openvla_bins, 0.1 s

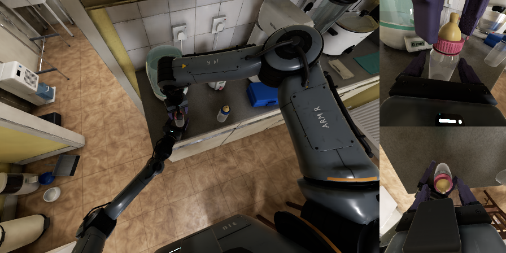R -59 -67 650, 0 38 93, 92 -37 15, 70. L -54 -48 723, 36 -80 48, 93 33 -14, 80. Base. Camera 704, 0 -38 -92

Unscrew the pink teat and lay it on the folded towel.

128 129 132 128 128 128 190 128 127 128 127 128 128 109 128 128 128
